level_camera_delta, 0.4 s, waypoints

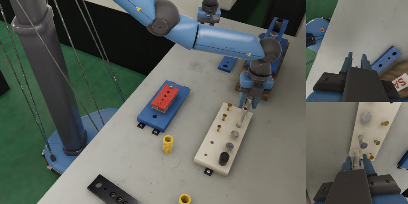R 332 701 655, 0 100 0, -100 0 9, 36. L 242 707 1091, 0 100 1, 100 0 -8, 29. Base. Camera 789, 0 73 69, 100 0 0

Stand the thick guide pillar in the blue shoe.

R500500500500500500474 L500500500
